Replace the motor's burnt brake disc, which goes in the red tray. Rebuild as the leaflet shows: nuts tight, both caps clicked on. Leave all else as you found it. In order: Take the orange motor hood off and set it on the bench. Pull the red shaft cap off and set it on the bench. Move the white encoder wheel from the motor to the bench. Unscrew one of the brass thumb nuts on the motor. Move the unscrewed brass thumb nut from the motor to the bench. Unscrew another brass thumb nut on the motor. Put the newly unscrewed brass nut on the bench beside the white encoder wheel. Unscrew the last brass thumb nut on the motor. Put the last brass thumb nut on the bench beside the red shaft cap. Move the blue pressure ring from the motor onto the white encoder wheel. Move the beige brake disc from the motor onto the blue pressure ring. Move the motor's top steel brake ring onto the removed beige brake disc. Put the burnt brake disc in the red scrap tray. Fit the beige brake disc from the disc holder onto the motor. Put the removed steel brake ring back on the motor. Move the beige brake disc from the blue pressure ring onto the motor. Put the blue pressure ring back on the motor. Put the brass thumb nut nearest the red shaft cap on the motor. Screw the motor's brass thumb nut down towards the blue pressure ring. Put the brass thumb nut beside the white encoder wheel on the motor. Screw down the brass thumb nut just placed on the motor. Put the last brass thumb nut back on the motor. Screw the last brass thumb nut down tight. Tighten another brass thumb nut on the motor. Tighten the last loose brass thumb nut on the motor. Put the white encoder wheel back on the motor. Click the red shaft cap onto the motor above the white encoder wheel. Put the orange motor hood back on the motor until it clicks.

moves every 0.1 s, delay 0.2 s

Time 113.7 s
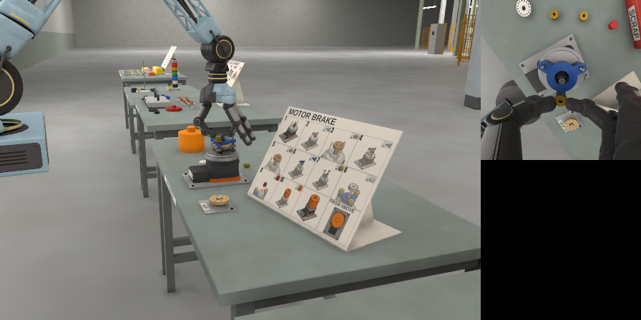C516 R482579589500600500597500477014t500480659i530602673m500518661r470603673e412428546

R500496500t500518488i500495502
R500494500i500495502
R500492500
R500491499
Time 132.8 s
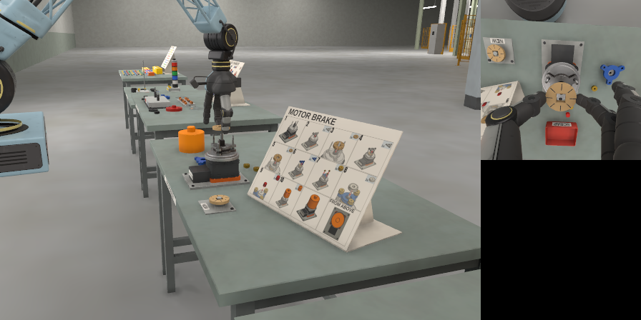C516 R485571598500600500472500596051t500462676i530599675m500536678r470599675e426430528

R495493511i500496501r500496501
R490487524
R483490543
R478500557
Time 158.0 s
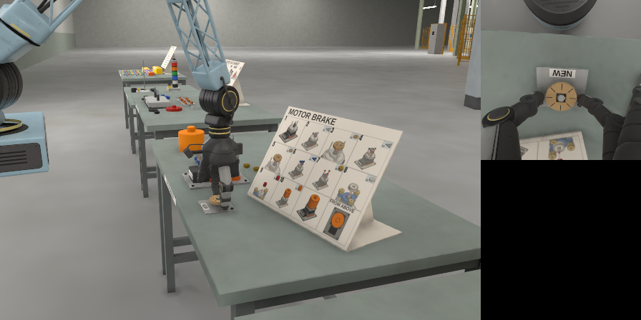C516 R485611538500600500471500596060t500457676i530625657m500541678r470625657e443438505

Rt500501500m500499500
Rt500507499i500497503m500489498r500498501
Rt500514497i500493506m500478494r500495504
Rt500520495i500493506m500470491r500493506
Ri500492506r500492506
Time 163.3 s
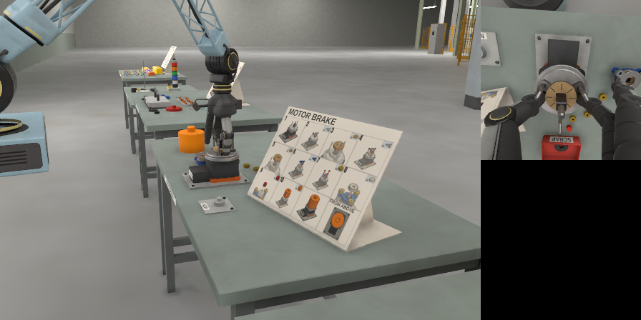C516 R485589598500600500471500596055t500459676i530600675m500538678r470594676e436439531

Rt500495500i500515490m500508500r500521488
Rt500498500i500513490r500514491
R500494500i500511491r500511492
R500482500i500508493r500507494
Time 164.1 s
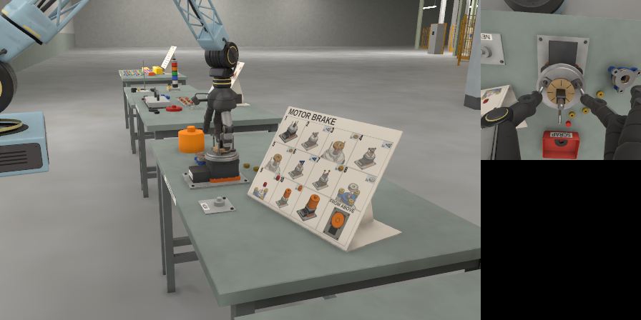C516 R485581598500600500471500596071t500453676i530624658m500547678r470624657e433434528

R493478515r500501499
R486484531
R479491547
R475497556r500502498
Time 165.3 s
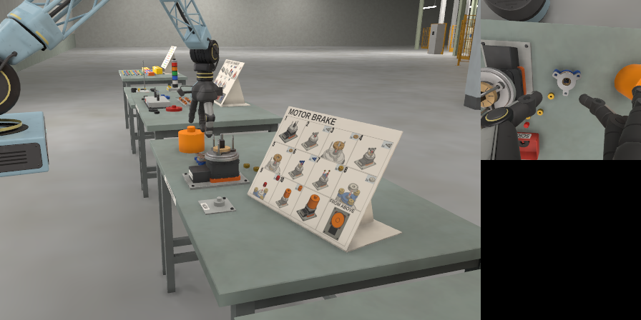C516 R468586640499600499471501596069t500453676i530624657m500545678r470623659e430448555

R500521500
R500509499
hold
hold
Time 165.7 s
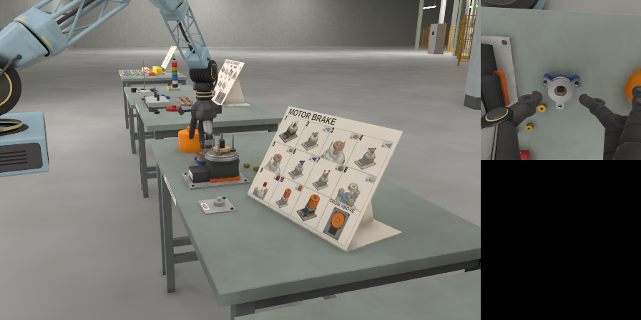C516 R467601642500600499472501596069t500453676i530624657m500545678r470623659e433457562

hold
hold
R500507500
R500514499
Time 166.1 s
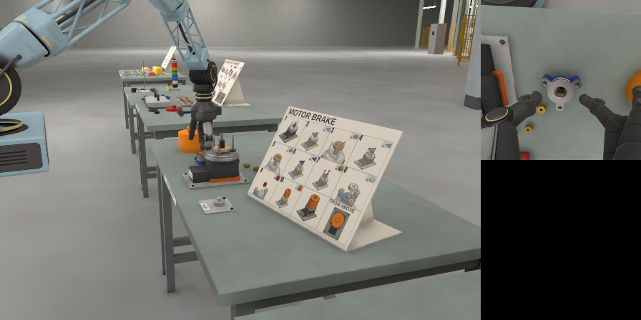C516 R467602642500600500472500596069t500453676i530624657m500545678r470623659e433457562

R500517499
R500512500
R500507500
hold
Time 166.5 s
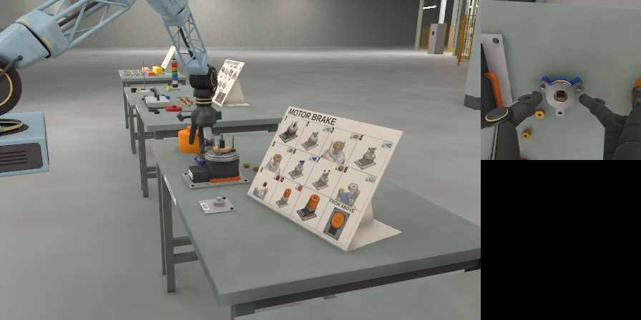C516 R467607642500600500472500596069t500453676i530624657m500545678r470623659e434459563

hold
R500499499
hold
hold
Rt500504500m500497500r500502498
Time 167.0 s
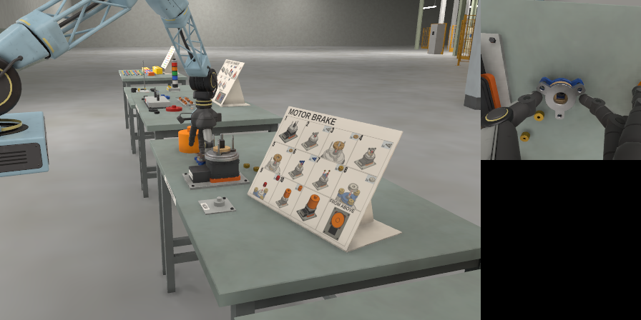C516 R467608642500600500472500596069t500453676i530624657m500545678r470623659e434460564

R500501500t500505500m500495500
Rt500505500m500495500
Rt500505500m500495500
Rt500505500m500495500
Rt500505500m500495500
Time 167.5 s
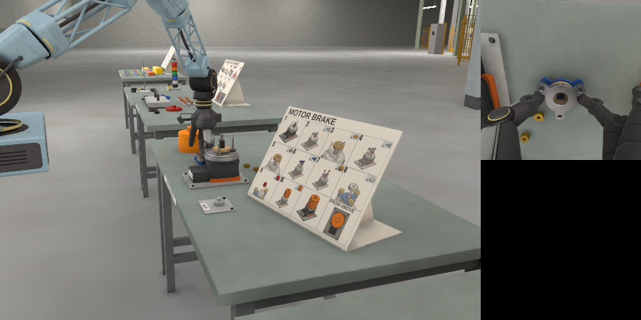C516 R467608642500600500472500596059t500458676i530624657m500540678r470622660e434460564

Rt500501500m500495500
Rt500504499m500494499
Rt500511498i500495504m500483496r500499501
Rt500519495i500493506m500473492r500495504
Rt500520495i500492506m500471491r500492506
R500498499t500521495i500492506m500470491r500491507
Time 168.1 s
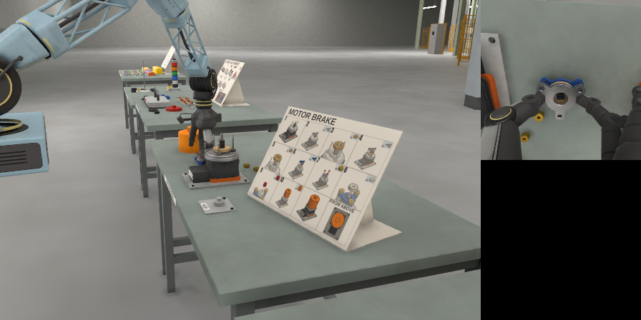C516 R467608642500600500472500596053t500460676i530623658m500537678r470622660e434460564

R500489499i500492506r500492506
R500481500i500492505r500492505
R499483500i500492505
R499492500i500492505r500496503
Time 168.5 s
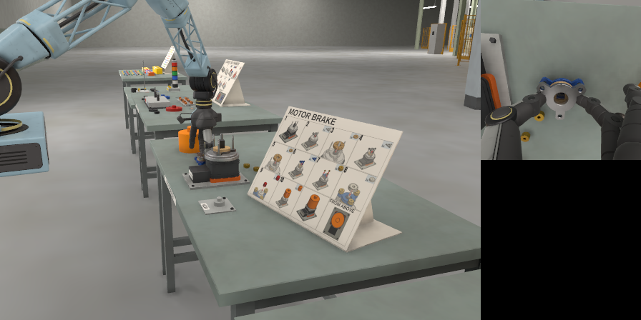C516 R467607642500600500472500596051t500462676i530613666m500536678r470612667e434460563

Ri500492505r500493504
Ri500492504r500494503
R500497500i500491504r500499500
R501483499i500493503r500498501
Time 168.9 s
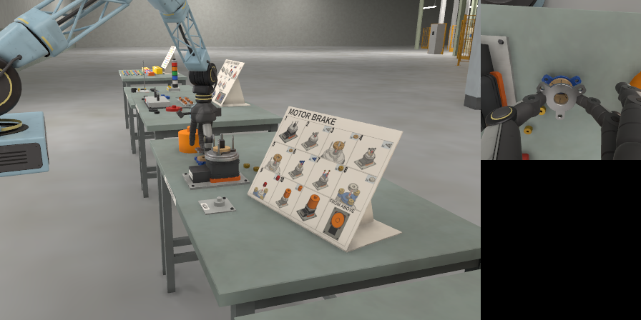C516 R467603642500600500472500596051t500462676i530604672m500536678r470606672e433457562

R502466496r500496502e498482484
R505448488e496472474
R509441478e493466468
R516444466e492464462
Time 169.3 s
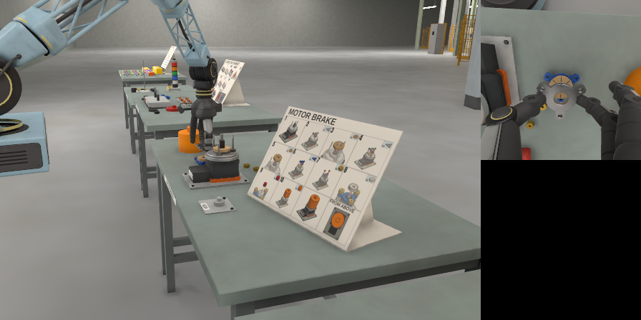C516 R468596642500600500472500596051t500462676i530595676m500536678r470601674e432453559

R521452454
R526467444m500469490r500498500
R526480437499500501500
R526494437r500498501
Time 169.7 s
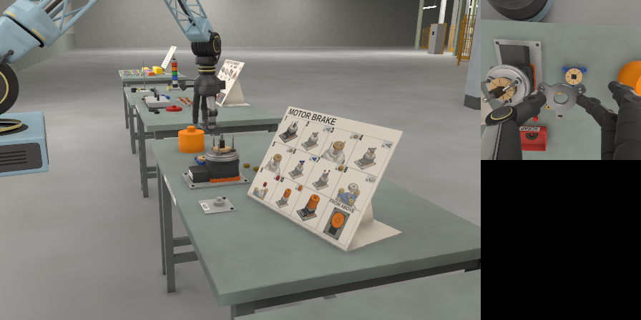C516 R473575629501600500472500596051t500462676i530595676m500536678r470598675e429439544

R524503443
R517509458
R510510474
R504506489
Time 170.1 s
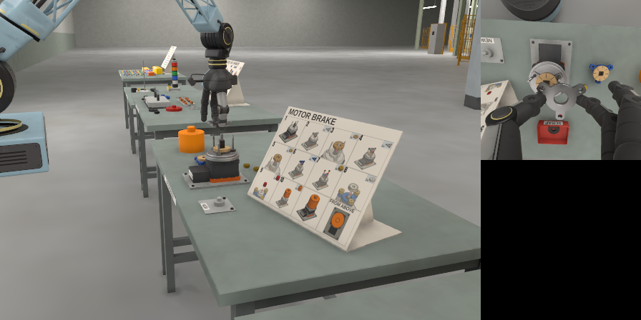C516 R483570605500600500472500596051t500462676i530595676m500536678r470596676e429432529

R501502496
hold
hold
R500506500
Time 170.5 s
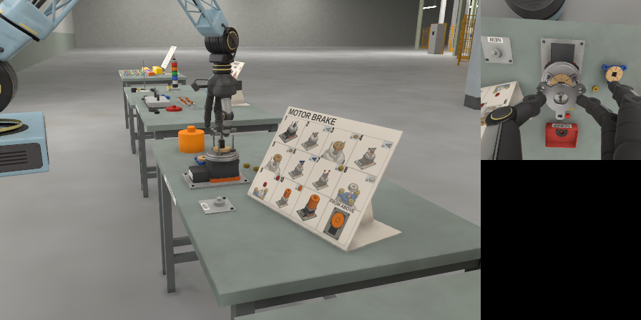C516 R485573598500600500472500596051t500462676i530595676m500536678r470595676e430432526

R499513500
R499518500
R499517501
R499517500
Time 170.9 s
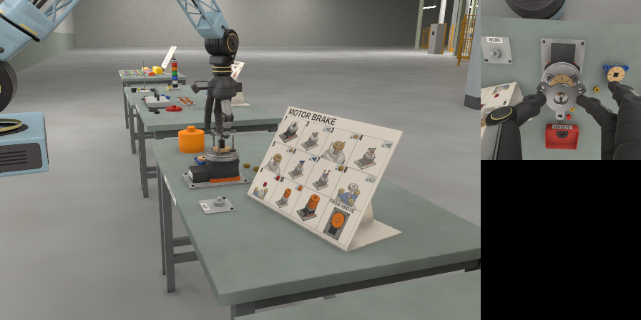C516 R485576598500600499472501596051t500462676i530595676m500536678r470595676e431433526

R499518500
R499517500
R499514500
R500508499
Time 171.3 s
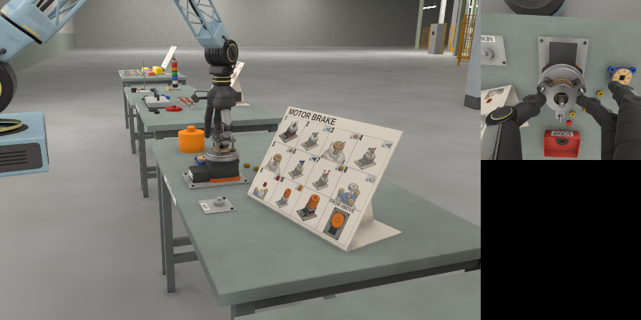C516 R485584598500600499472501596051t500462676i530595676m500536678r470595676e434436529

R500503499
hold
hold
Rt500515497m500477494
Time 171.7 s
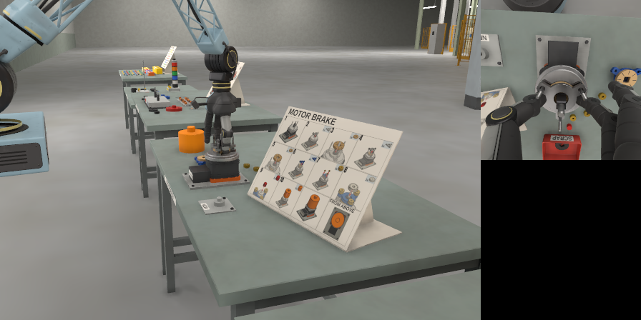C516 R485587598500600500472500596051t500462676i530595676m500536678r470595676e436438530

R500499500t500505499m500492499
Rt500499500m500500501
Rm500501500
Rt500499500
Rm500500499
Rt500497500i500502499m500502500r500502499
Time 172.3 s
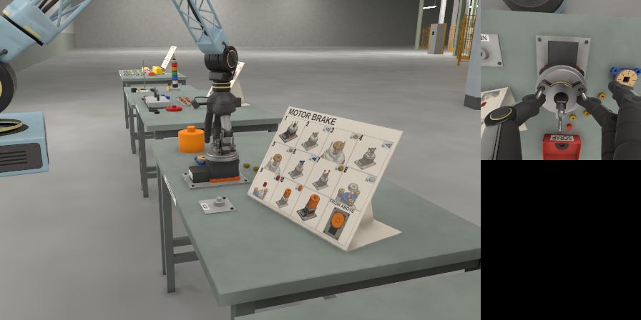C516 R485587598500600500472500596055t500460676i530595676m500539678r470595676e436438530

Rt500493500i500511495m500506500r500511494
Rt500492500i500516491m500507500r500517491
Rt500495500i500521488m500504500r500517490
Rt500498500i500518488r500515490
R500494499i500513491r500507494
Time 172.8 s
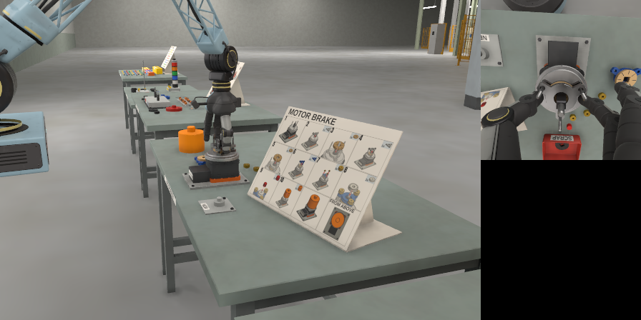C516 R485587598500600499472501596067t500454676i530606670m500544678r470609670e436438530

R500483499i500506494r500507494
R500473500i500505496
R499468500r500506495
R498470503r500505496
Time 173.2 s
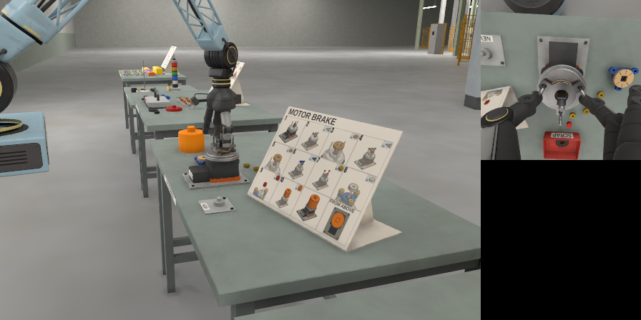C516 R485583598500600500472500596068t500453676i530622659m500545678r470615665e434436529

R496475507
R492481520r500505496
R486487537r500505496
R480494552r500505496
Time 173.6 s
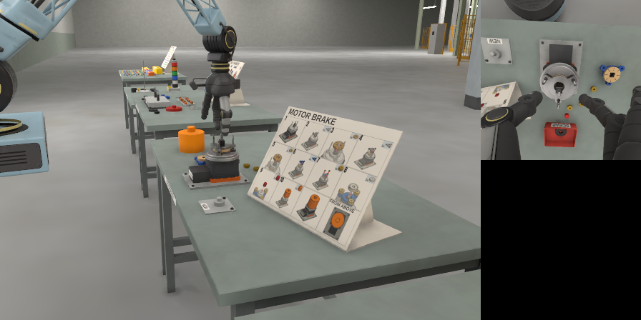C516 R484572600500600500472500596068t500453676i530625657m500545678r470618663e429431526

R477502559r500505496
R477513558
R479524555
R481537547r500502498
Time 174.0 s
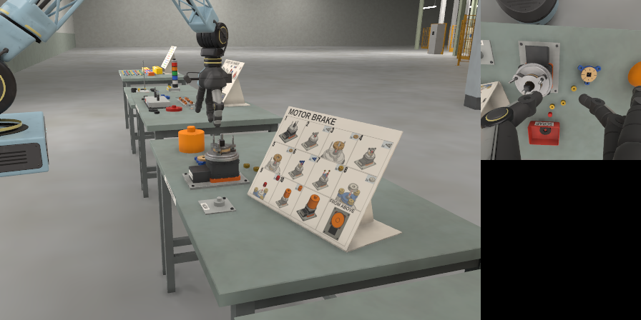C516 R476570621500600499472501596068t500453676i530625657m500545678r470623658e428434537

R485548537501499500500
R489554526
R494553516
R497545508
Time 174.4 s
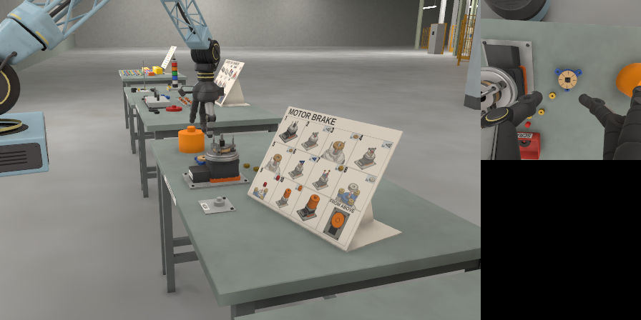C516 R469586639499600499471501596068t500453676i530625657m500545678r470623659e430446553

R499533502
R500519499
hold
R499501500
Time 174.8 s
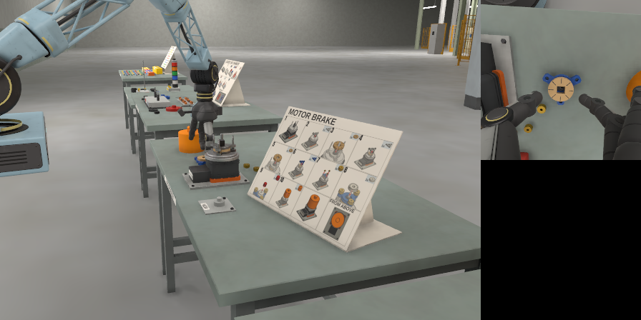C516 R468603642499600499471501596068t500453676i530625657m500545678r470623659e434457561

hold
hold
R500506499
R499512499
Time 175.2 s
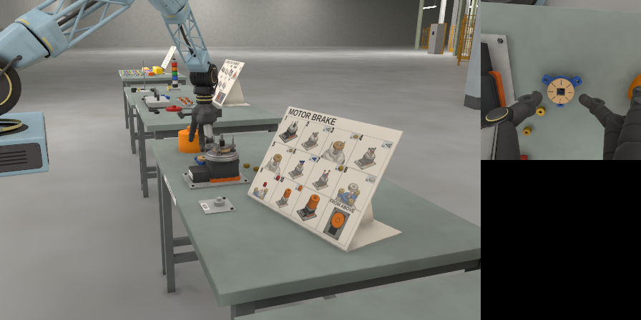C516 R468604642500600500471500596068t500453676i530625657m500545678r470623659e434458562

R499516499
R500513500
R500507500
R500502500
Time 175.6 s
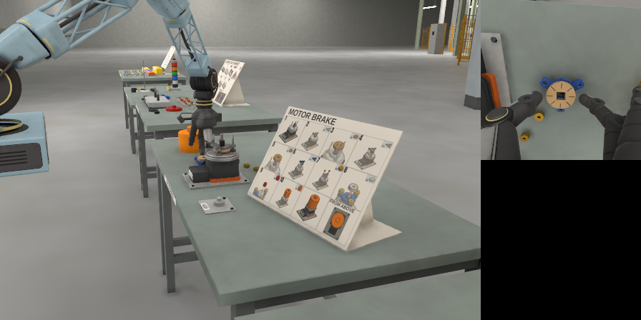C516 R467609642500600500471500596068t500453676i530625657m500545678r470623659e435460563

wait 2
R500500500t500502500m500498500r500502498
R500501500t500505500m500495500
hold
Rt500505500m500495500
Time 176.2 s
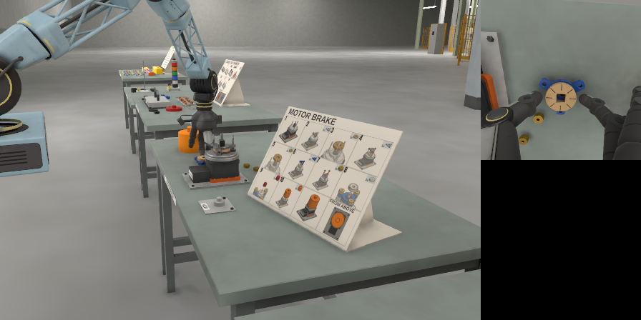C516 R467610642500600500471500596067t500454676i530625657m500544678r470622659e435462564

Rt500505500m500495500
Rt500505500m500495500
Rt500505500m500495500
Rt500504499i500499501m500494499
